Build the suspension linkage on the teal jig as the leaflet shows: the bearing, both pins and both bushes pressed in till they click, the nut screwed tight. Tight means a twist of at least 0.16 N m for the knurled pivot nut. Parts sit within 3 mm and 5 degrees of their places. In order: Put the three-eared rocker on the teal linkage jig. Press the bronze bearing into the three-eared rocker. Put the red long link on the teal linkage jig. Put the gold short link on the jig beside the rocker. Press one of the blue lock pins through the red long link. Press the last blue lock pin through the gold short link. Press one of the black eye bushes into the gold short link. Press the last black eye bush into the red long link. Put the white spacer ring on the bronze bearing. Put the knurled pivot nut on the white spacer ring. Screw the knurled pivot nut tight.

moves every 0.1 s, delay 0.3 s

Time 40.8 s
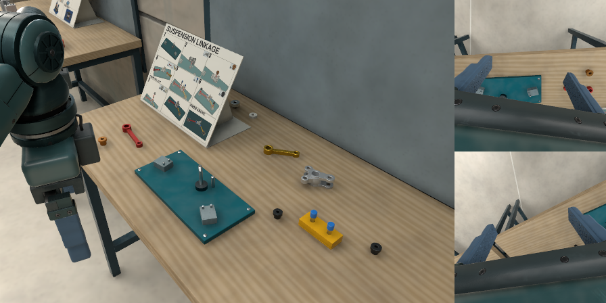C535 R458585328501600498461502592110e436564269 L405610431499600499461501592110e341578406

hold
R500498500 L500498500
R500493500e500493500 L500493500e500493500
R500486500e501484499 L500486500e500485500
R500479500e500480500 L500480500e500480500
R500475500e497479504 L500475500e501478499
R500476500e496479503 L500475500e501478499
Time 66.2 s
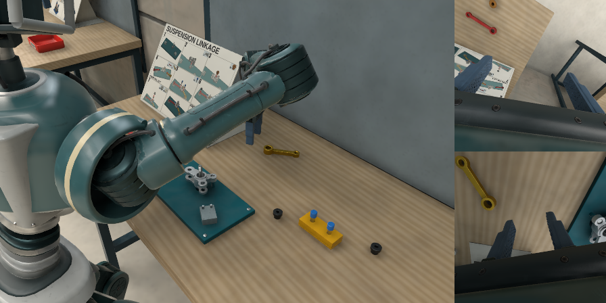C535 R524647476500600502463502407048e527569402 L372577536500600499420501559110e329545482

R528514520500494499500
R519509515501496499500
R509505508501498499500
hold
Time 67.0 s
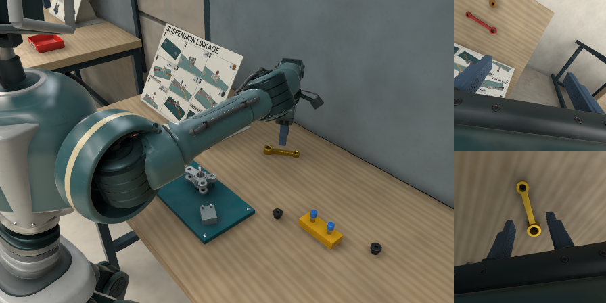C535 R543657490501600502477502403048e522583415 L372577536500600499420501559110e329545482

L496502500500498500500
L491503501500496500500
L487506501500494500500e492503496
L484508501501492500500e489503494
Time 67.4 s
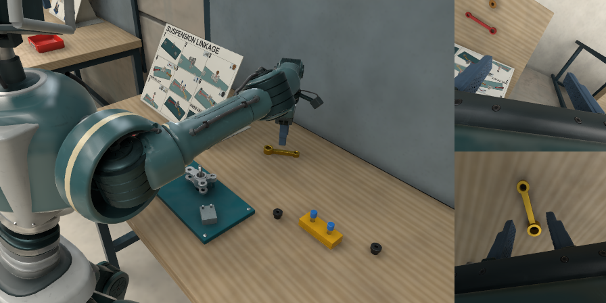C535 R543657490501600502477502403048e522583415 L371578536500600499419501558110e328546482

L480511501501490501500e487506493
L477514500500489501500e485508493
L476518500499488500500e483511493
L475521499499486500500e482513492
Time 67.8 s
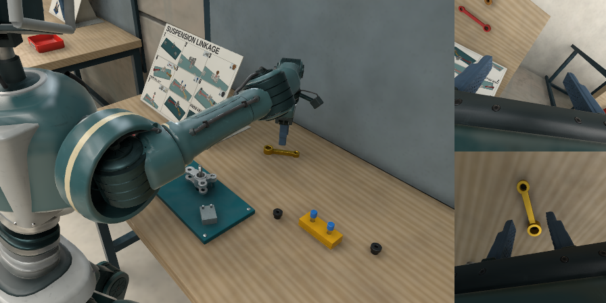C535 R543657490501600502477502403048e522583415 L364581536500600500412500548110e323548479

L475525497499486500500e481516492
L477529496498486500500e481519493
L481534495497486499500e482521494
R500500501 L485537494497486499500e483523494
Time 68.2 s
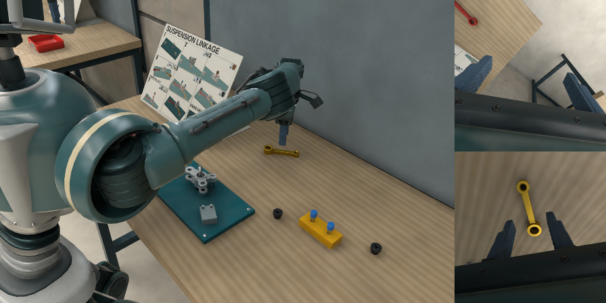C535 R543657490501600502477502403048e522583415 L353591534500600498404501529110e315554476

L490539492497487499500e485526497
L496541491496489499500e487528499
L503543490496490499500e490528501
L511543488496491499500e493529504
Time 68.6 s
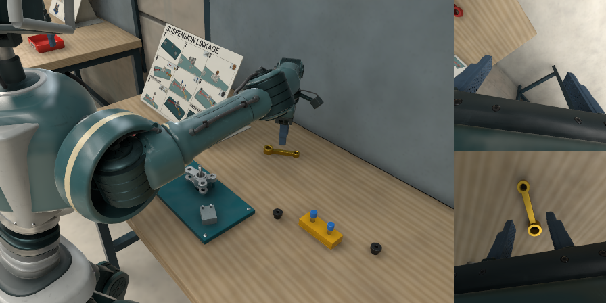C535 R543657490501600502476502403048e521583415 L346607530503600494400503508110e308564473

L518541486496493499500e496531507
L524538486497495499500e500530510
L529536485497497499500e503526511
L533532483e505523513
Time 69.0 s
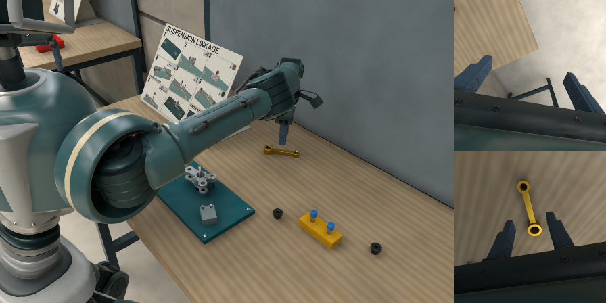C535 R543657490501600502477502403048e521583415 L350624525506599489400505495110e304574474

L535528482e509521515
L536523482
L536520481500501500500
L534516481501502500500e514514517
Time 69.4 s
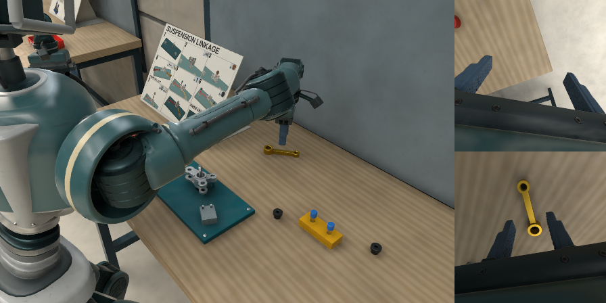C535 R543657490501600502477502403048e521583415 L366640517507599486401506491110e307588481

Re499498500 L532513481502503500500e515506516
Re499499500 L530510481502503501500e516501516
L526507482503503501500e515501516
L522506483503503501500e514499514
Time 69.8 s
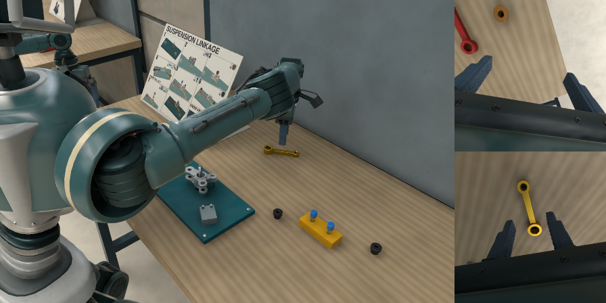C535 R543657490501600502476502403048e521583415 L381648509506599488400505494110e313594488

L518505484503503501500e513497512
L515503486504503501500e512495511
L512503488503503501500e511496509
L509502490503502501500e509496508
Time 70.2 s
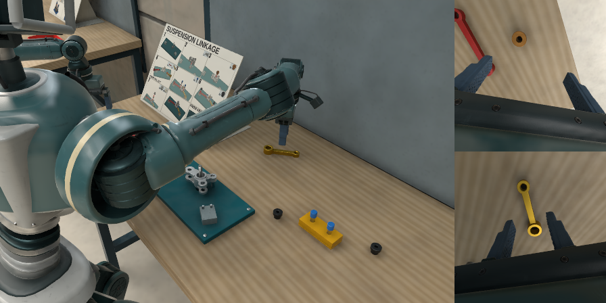C535 R543657490501600502477502403048e521583415 L390651502504600492400503499110e318594493

L506501491503501501500e508496506
Re500500499 L505501493502501500500e506495504
L504501495501501500500e504496503
Le503497501
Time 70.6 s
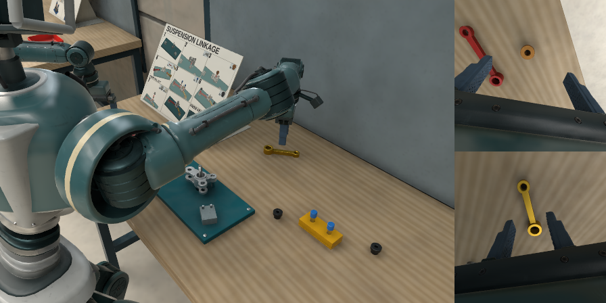C535 R543657490501600502477502403048e521583415 L395652497501600498400501502110e324592498

L500500499
hold
hold
hold
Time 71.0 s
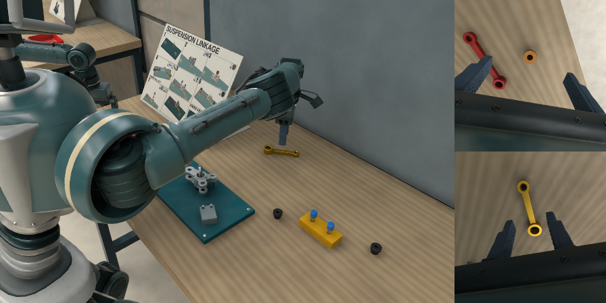C535 R543657490501600502477502403048e521583415 L396652495501600499400501503110e325590499

L501503500501500500460
L501507500501500500460
L500510500500500500460
L499512501500500500460
L499514501500500500460
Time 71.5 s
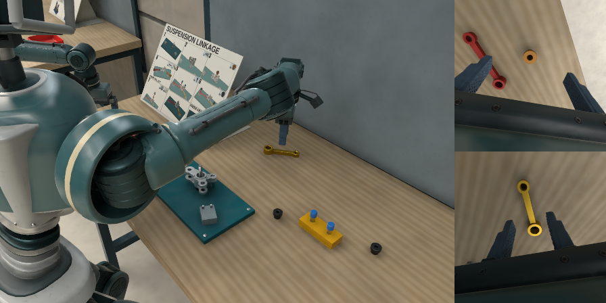C535 R543657490501600502477502403048e521583415 L397653495501600499400501503105e326591499

L500514501500500500460
L500514501
L501513501
L501513501
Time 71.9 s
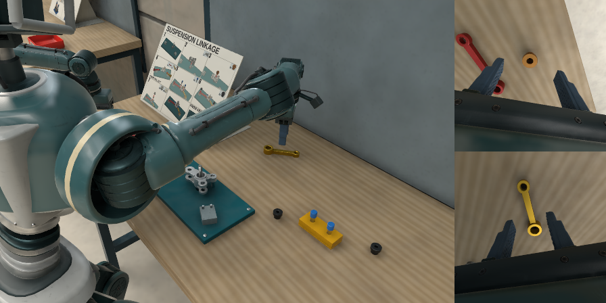C535 R543657490501600502477502403048e521583415 L396659496501600499400501503069e326592499

L500513500
L500510500
L500506500
hold
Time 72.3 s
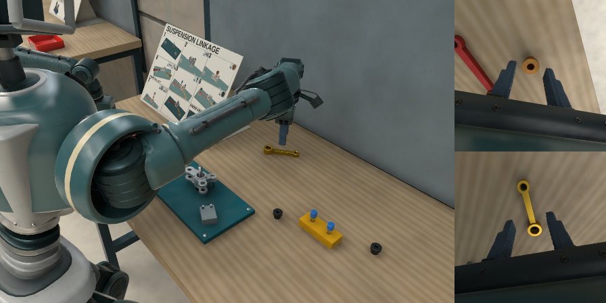C535 R543657490501600502477502403048e521583415 L397665496501600499400501503042e327594500

hold
hold
L500500500500500500460
L500500500500500500460
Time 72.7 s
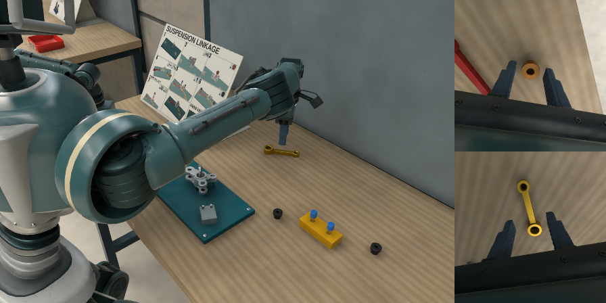C535 R543657490501600502477502403048e521583415 L396667496501600499400501503042e327595500

L500500500500500500460
L500500500500500500467
hold
hold
hold
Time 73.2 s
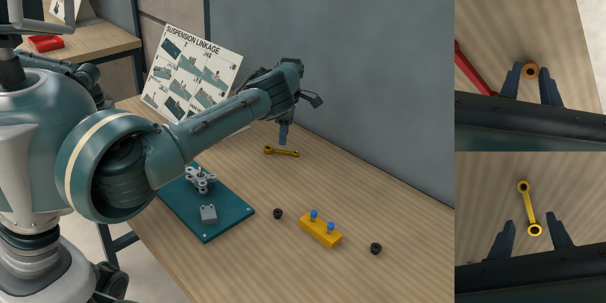C535 R543657490501600502477502403048e521583415 L396667496501600499400501503027e327595500

hold
L502491499
L504482498
L509477495
L515476491
L522482485500498500500
Re500500501 L528488480e533493516
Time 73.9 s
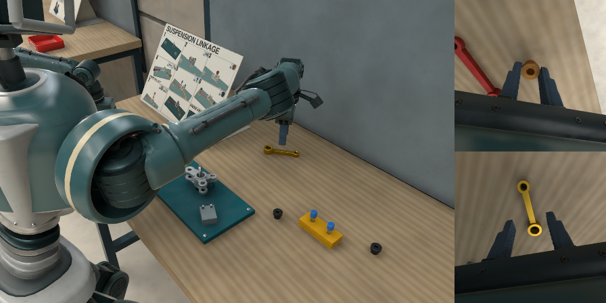C535 R543657490501600502477502403048e521583415 L398662495501600499400501503027e328593501

L530491478499498500500
L531492478499497500500
L531493478500497500500
L531494479500498500500
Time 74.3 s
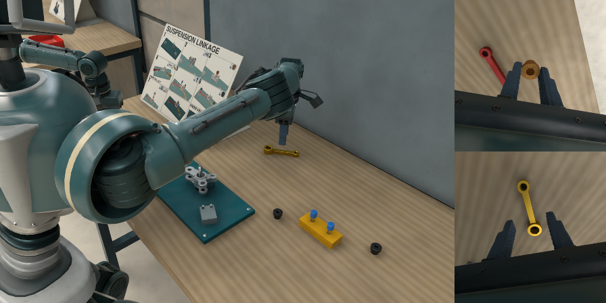C535 R543657490501600502477502403048e521583415 L408655488501600499400501501027e342590507

L532493479500498500500
L532491478500498499500e543492503
L532491477500498499500
L531492477500497500500
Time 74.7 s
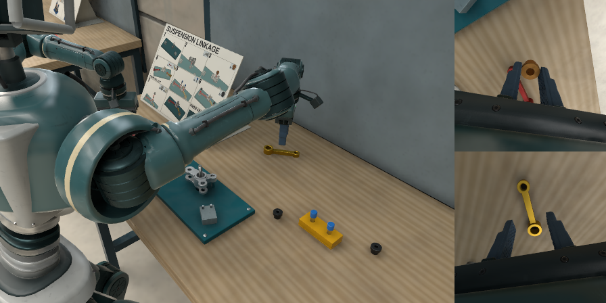C535 R543657490501600502477502403048e521583415 L423652479500600499400500497027e361590512

L531492478500497500500
L530493479
L530493480499498499500
L530492480500497499500
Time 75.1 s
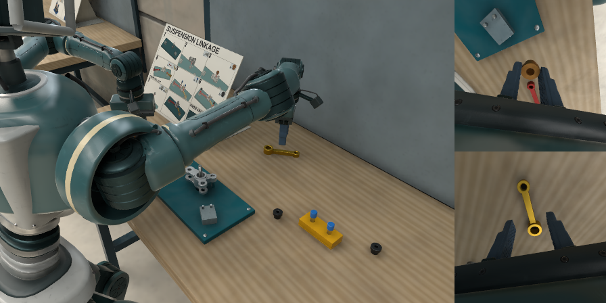C535 R543657490501600502477502403048e521583415 L437648468500600500400500493027e380587511

L530493480500498500500
L531493480500498500500
L531494479500497499500
L532494478e533495482
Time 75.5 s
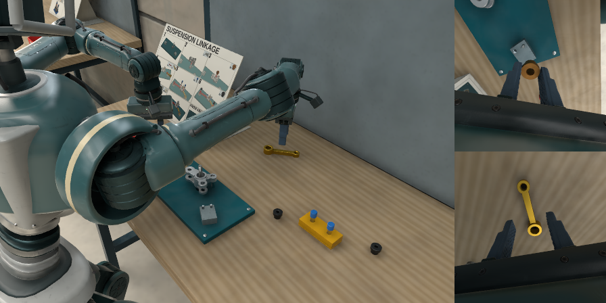C535 R543657490501600502477502403048e521583415 L451645459501600499401501490027e397585506

L532496477e532495480
L531500477e531498478
L529502479
L526502483
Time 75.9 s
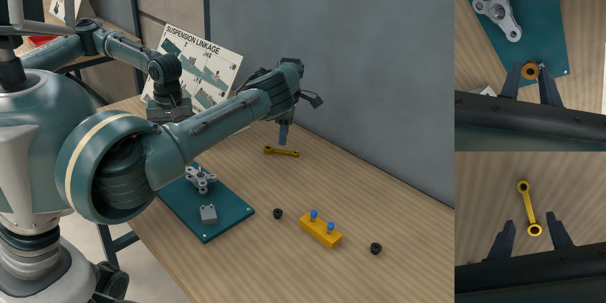C535 R543657490501600502476502403048e521583415 L463642451501600499401501487027e408584501

L519505488
L511507492
L504505497500499500500
L501502499
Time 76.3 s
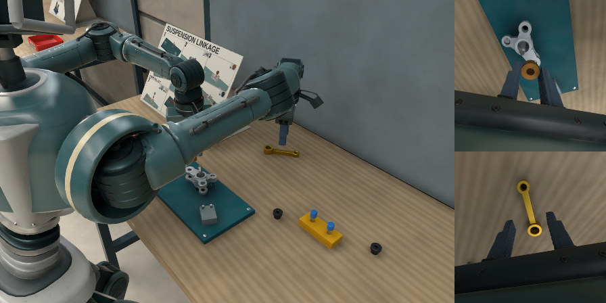C535 R543657490501600502477502403048e521583415 L476642442501600499401501487027e421584491

L500500500
hold
hold
L501500500
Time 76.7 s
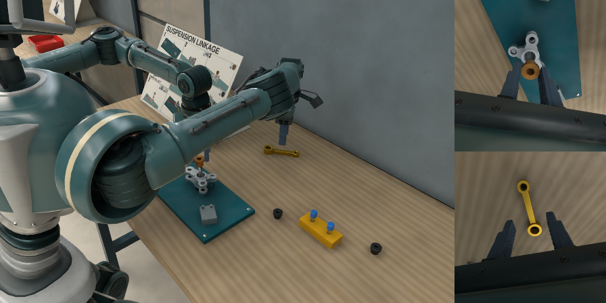C535 R543657490501600502477502403048e521583415 L479645440501600499401501486027e424586489

L501501499
L501502499
L500502500
L500503500
L500504500
L501503499
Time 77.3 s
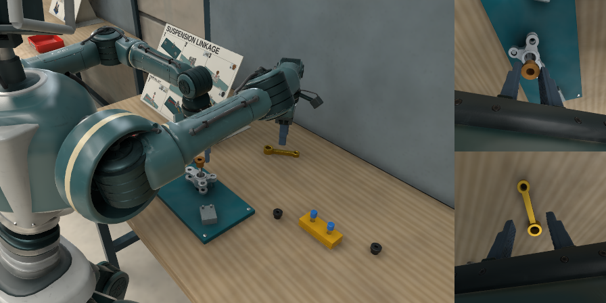C535 R543657490501600502477502403048e521583415 L480645440501600499401501486027e424586488

L501503499
hold
L500501500
hold
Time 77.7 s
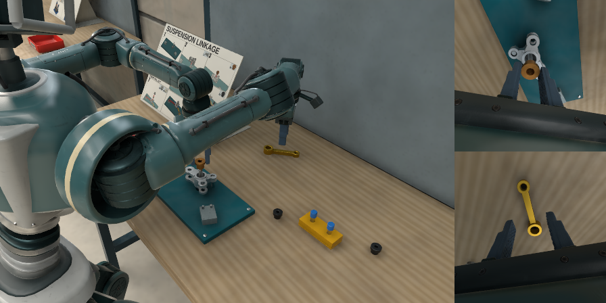C535 R543657490501600502477502403048e521583415 L480646440501600500401501486027e424587488

hold
L500502500
L500503500
L500504500
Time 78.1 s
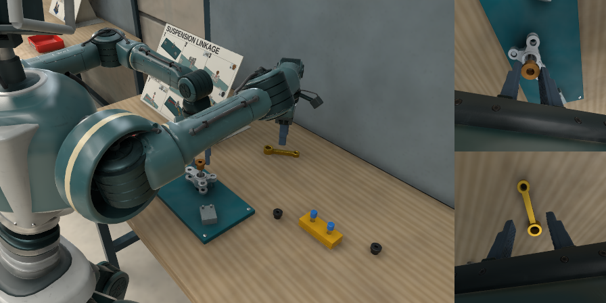C535 R543657490501600502477502403048e521583415 L480647440501600499401501486027e424587488

L500505500
L500505500
L500505500
L500504500
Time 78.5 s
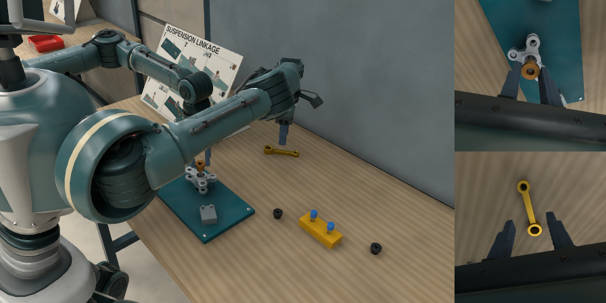C535 R543657490501600502477502403048e521583415 L480649440501600499401501486027e424588488

L500502500
L500501500
hold
hold
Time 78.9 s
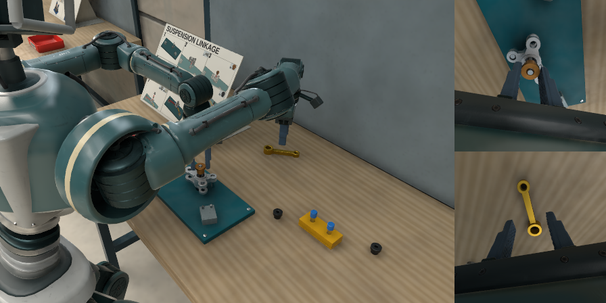C535 R543657490501600502477502403048e521583415 L480651440501600499401501486027e424589488

L500501499
L500502499
L500503499
L500504499
L500504499
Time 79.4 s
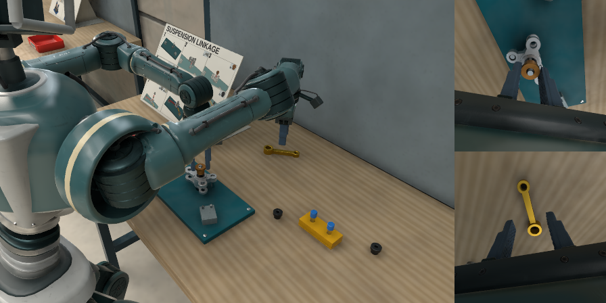C535 R543657490501600502477502403048e521583415 L480651440501600500401501486027e425589488

L500504499
L500504499
hold
L500501499
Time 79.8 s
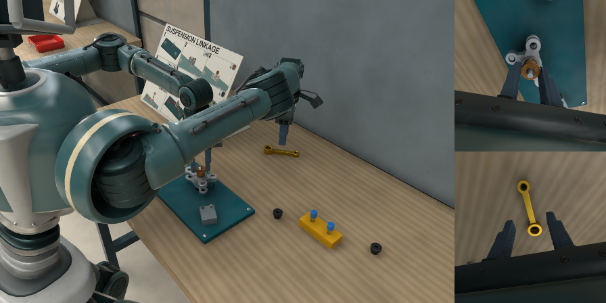C535 R543657490501600502477502403048e521583415 L480653440501600500401501486027e425590488

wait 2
L500501499
hold
L500502499
L501503499
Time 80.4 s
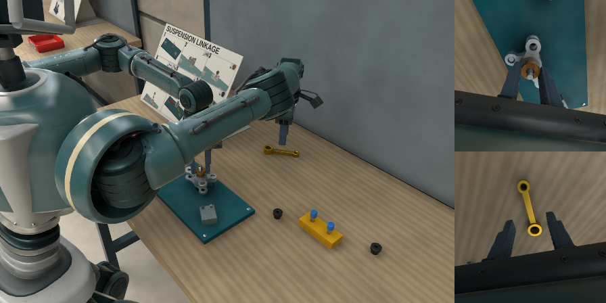C535 R543657490501600502477502403048e521583415 L480654440501600500401501486027e425591488

L501503499
L500503499
L500503499
L500503499
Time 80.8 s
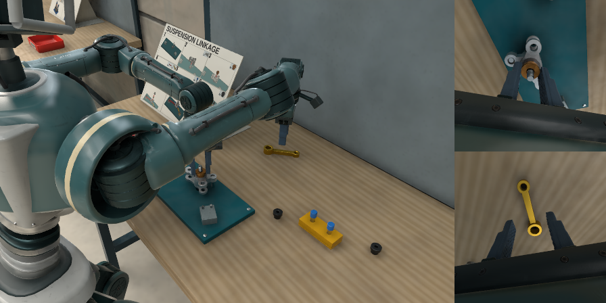C535 R543657490501600502477502403048e521583415 L480655440501600500401501486027e425591488

L500503499
L501503499
L501503499
L501504499
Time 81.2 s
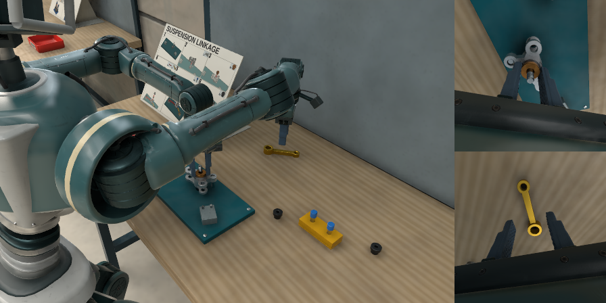C535 R543657490501600502477502403048e521583415 L480656440501600500401501486027e425592488

L501505499
L501506499
L501507499
L501508499
L501509499
L501510499
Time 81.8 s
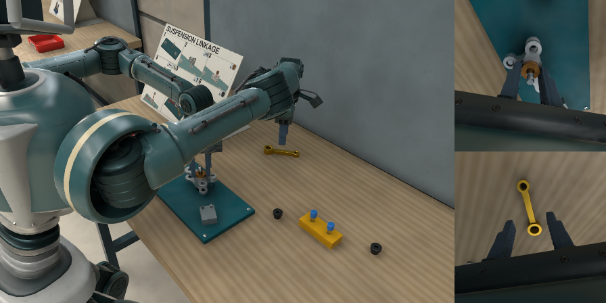C535 R543657490501600502477502403048e521583415 L480656440501600500401501486027e425592488

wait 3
L501511499
L501512499
L501513499
L501514499
hold
hold
L501513499
L501511499
L501508499
L501505499e500499500
L501502499
L501500500
L501498500
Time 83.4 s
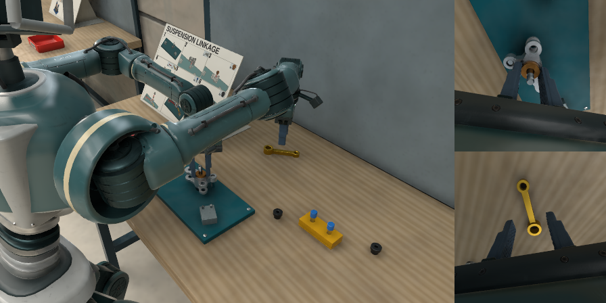C535 R543657490501600502477502403048e521583415 L480656440501600500401501486027e425592488

L501497499
L500497499
hold
hold
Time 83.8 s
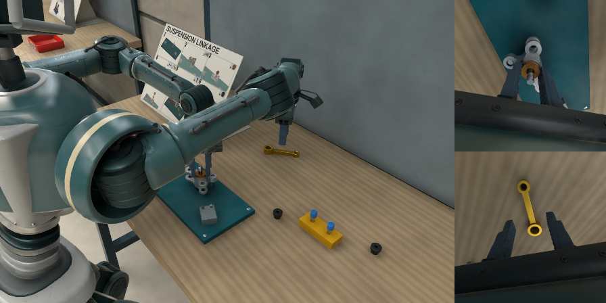C535 R543657490501600502477502403048e521583415 L480656440501600499401500486027e425591488

hold
L501501500
L500503500500500500515
L500503500500500500506
L500501500
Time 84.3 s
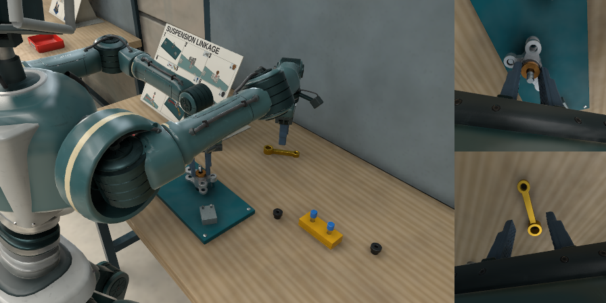C535 R543657490501600502477502403048e521583415 L480656440501600499401501486027e425591488

hold
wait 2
L500499500
hold
hold
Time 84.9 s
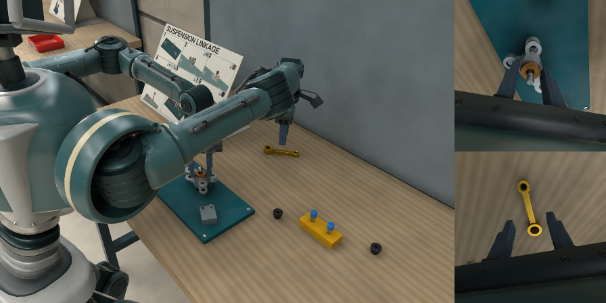C535 R543657490501600502477502403048e521583415 L480656440501600499401501486033e425592488

hold
L500500500500500500467
hold
hold
hold
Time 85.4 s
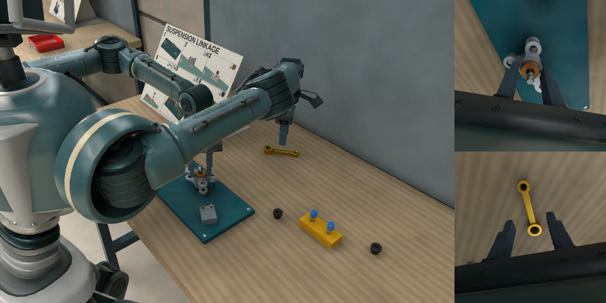C535 R543657490501600502477502403048e521583415 L480656440501600499401501486028e425591488

L500499500
L500497500
L500495500
L500493500
L500492500
